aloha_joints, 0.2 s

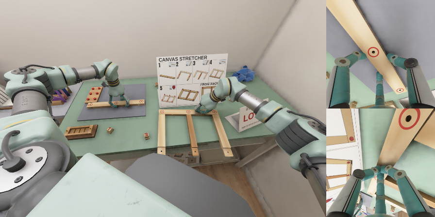R joints 76 8 -85 62 -117 78 15, 606 63 883, 9 37 -93, -96 -23 -18, 0, tips 0 -6 146, 4 3 146, -5 3 147. L joints 80 72 -95 87 -119 90 21, 450 517 877, 0 0 -100, 85 53 0, 55, tips 0 25 149, 34 -23 147, -34 -23 147. Torso joints 388. Base. Head 27 48. Camera 96 38 1421, 59 30 -75, 45 -89 0
[1.404, 1.261, -1.663, 1.518, -2.077, 1.565, 0.367, 0.39, 0.000, 0.025, 0.149, 0.034, -0.023, 0.147, -0.034, -0.023, 0.147, 1.329, 0.131, -1.478, 1.089, -2.046, 1.359, 0.267, 0.00, 0.000, -0.006, 0.146, 0.004, 0.003, 0.146, -0.005, 0.003, 0.147, 0.388, 0.000, 0.000, 0.000, 0.470, 0.840]

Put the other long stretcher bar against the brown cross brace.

[1.517, 1.278, -1.725, 1.554, -2.075, 1.627, 0.357, 0.28, 0.000, 0.004, 0.140, 0.028, -0.009, 0.144, -0.027, -0.009, 0.144, 1.330, 0.131, -1.478, 1.089, -2.045, 1.360, 0.266, 0.34, 0.000, 0.023, 0.124, -0.032, -0.018, 0.109, 0.032, -0.018, 0.109, 0.386, 0.000, 0.000, 0.000, 0.470, 0.840]
